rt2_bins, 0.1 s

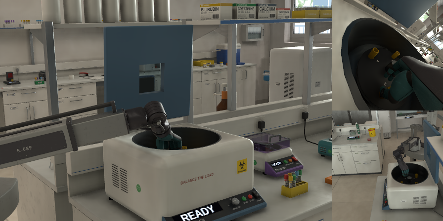R 642 344 1093, 1 2 -100, 22 97 2, 26, tips 15 27 122, 21 68 123, 4 68 123, -12 69 120, -28 71 108. Camera 914 -1189 1585, -17 97 -19, 99 17 -2

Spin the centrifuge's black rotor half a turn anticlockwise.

0 143 128 128 127 127 129 185 128 128 128 128 128 128 128 128 128 128 128 128 128 128 128
